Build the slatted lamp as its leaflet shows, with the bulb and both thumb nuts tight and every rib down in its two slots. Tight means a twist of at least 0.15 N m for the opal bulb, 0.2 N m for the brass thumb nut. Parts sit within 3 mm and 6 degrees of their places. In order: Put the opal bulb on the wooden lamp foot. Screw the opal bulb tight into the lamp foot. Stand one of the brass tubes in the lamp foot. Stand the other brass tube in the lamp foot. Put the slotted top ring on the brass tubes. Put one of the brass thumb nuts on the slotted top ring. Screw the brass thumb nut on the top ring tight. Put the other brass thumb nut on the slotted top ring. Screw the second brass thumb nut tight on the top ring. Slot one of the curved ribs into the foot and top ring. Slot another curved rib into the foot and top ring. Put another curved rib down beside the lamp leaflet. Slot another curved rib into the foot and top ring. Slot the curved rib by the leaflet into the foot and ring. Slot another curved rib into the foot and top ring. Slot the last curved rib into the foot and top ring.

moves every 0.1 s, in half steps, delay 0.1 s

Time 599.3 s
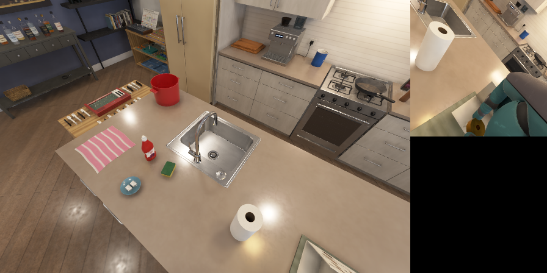C550 R590660204500600500524500597003t515530623i516563622m507533574r492530567l483531559e576625160

B498478502
B499482501
B499486501
B499490501
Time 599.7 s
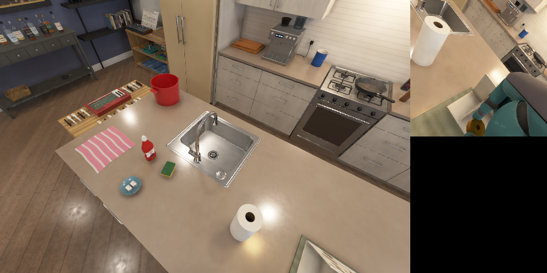C550 R595660201500600500524500597003t515530623i516563622m507533574r492530567l483531559e583625156

B499494501
B500496500
B500494500
B499487502
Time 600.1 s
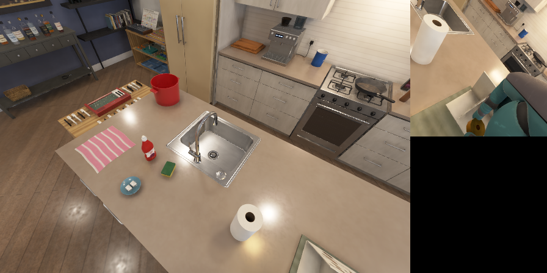C550 R596660200500600500524500597003t515530623i516563622m507533574r492530567l483531559e585625155

B498477503
B498467504
B498459505
B497451506
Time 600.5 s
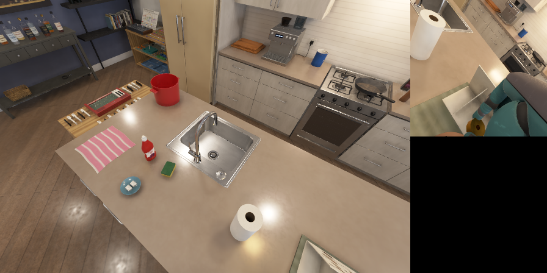C550 R607660194500600500522500597003t515530623i516563622m507533574r492530567l483531559e595625149

B496445507
B496440508
B496435508
B496433508
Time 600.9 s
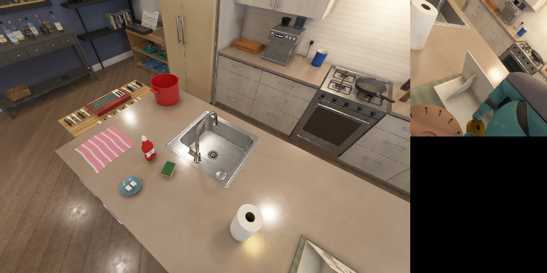C550 R625660184500600500520500598003t515530623i516563622m507533574r492530567l483531559e615625138

B496431509
B496431509
B496433509
B496436508
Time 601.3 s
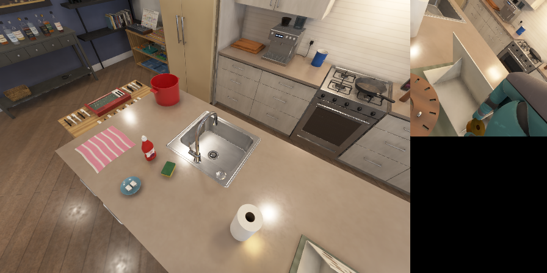C550 R650660170500600500518500598003t515530623i516563622m507533574r492530567l483531559e638625126

B496441507
B496445507
B497452506
B498461505
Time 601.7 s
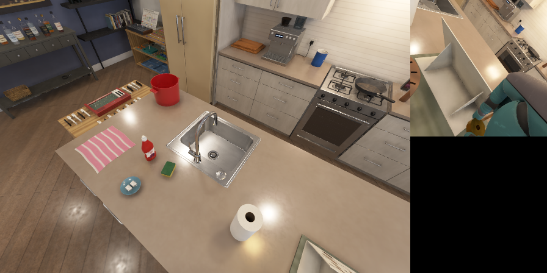C550 R666660162500600500516500599003t515530623i516563622m507533574r492530567l483531559e657625116

B498469504
B498478503
B499488502
hold
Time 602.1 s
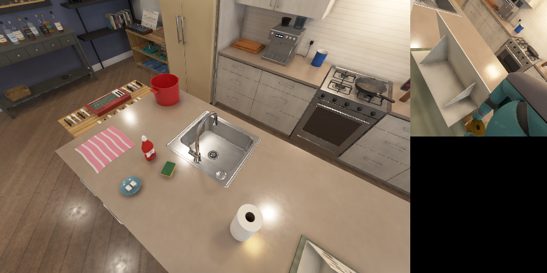C550 R674660158500600500515500599003t515530623i516563622m507533574r492530567l483531559e665625113

hold
hold
hold
hold
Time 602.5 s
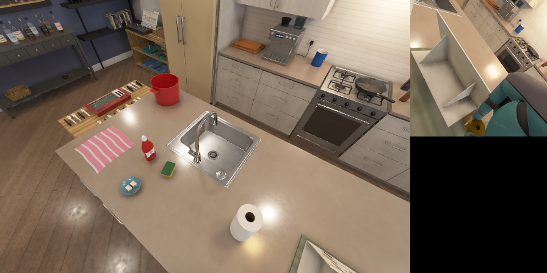C550 R673660159500600500515500599003t515530623i516563622m507533574r492530567l483531559e665625113

R484500512
R462502521500502500500
R445504529
R436506530501502498500
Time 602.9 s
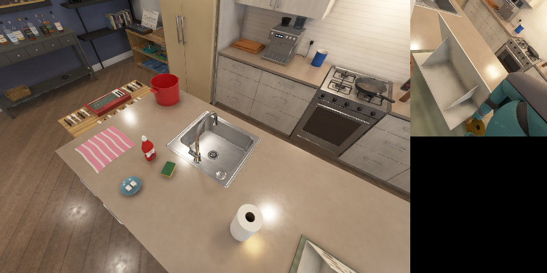C550 R666661162500600500516500599003t515530622i516563622m507533574r492530567l483531559e659625116

R431510531t502512496i501492498m500500499r500500498l501500500
R433514531500502500500t502513496i501490498m500500497r500500497l501500499
R438518531502502501500t502514495i502488497
R440520529502502501500t502515495i502486497m500500497
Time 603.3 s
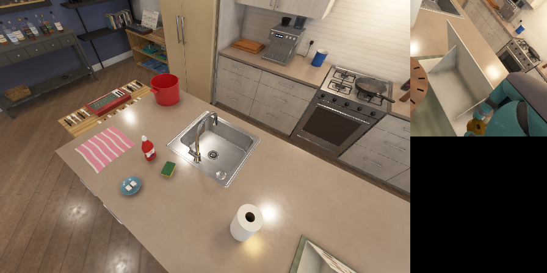C550 R650664170501600500518500598002t515531622i516563622m507533572r492529565l483531558e646628121

R445522529500502500500t501516494i502484496r500500498l500500499
R449524530500502500500t502516494
R453526529502502501500
R456528526502502501500t502514495i502486497l501500500
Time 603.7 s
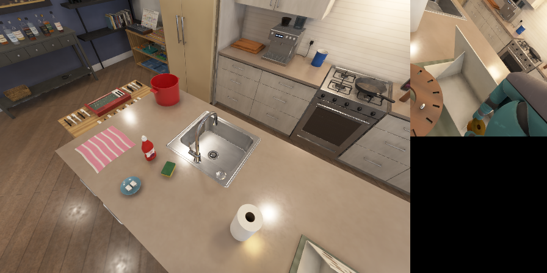C550 R640669175502600500519500598001t515532622i516563622m507533570r492529564l482531557e636632126

R459530525503502499500t502513495i502488497
R461532523501502498500t501511496i501490498
R465532524500502500500t501508498i501495499l501500501
R469532526500502500500t501510497i501493499m500500501
